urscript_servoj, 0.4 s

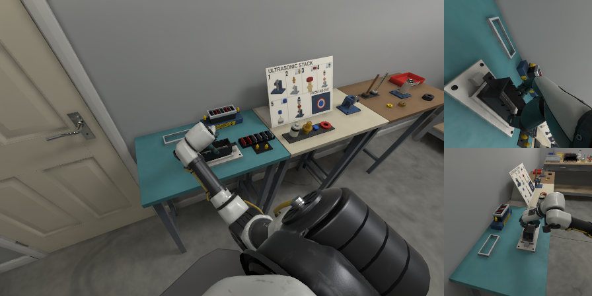R joints 16 8 97 -26 -83 5, 481 -389 78, -16 -44 -88, 95 -33 -1, 46, tips 15 15 124, 24 77 125, 6 77 125, -10 42 56, -22 42 51. Torso joints 430. Base. Head -41 47. Camera 53 -57 653, 51 -45 -73, -66 -75 0
servoj([0.2823, 0.1426, 1.6955, -0.4486, -1.4509, 0.0925])
rq_move(132)
set_thumb([0.015, 0.015, 0.124])
set_index([0.024, 0.077, 0.125])
set_middle([0.006, 0.077, 0.125])
set_ring([-0.010, 0.042, 0.056])
set_little([-0.022, 0.042, 0.051])
set_torso([0.430])
set_base([0.000, 0.000, 0.0000])
set_head([-0.7214, 0.8180])

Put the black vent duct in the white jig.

servoj([0.2795, 0.1385, 1.6796, -0.4623, -1.4357, 0.1068])
rq_move(171)
set_thumb([0.018, 0.045, 0.117])
set_index([0.022, 0.062, 0.122])
set_middle([0.006, 0.062, 0.121])
set_ring([-0.011, 0.042, 0.056])
set_base([0.000, 0.000, 0.0001])
